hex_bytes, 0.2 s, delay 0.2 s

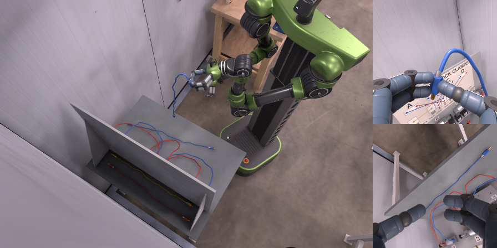R 77 1629 974, -41 81 -42, 39 -26 -88, 24, tips 0 -21 130, 12 20 130, -12 20 131. L -11 1026 660, -86 11 -51, -44 37 82, 6, tips 0 12 128, 12 -10 130, -12 -12 130. Base. Camera 2692, -3 91 42, 100 3 0

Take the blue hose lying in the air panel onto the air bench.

800800800800800800CE5800800800800800800800800800805A488987427BF80CFFF800800800800800800800800800800800800
